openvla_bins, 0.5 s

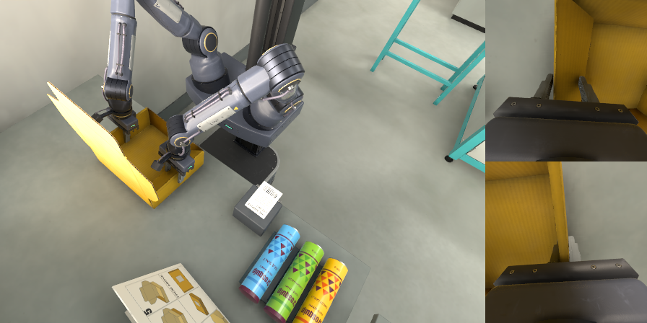R -437 -89 1069, -22 62 76, -77 -58 25, 9. L -229 40 962, -26 55 79, -75 -63 20, 50. Base. Camera 927, 11 -52 -84

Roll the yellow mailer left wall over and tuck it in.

128 128 128 128 128 128 0 129 143 147 114 134 118 53 128 128 128
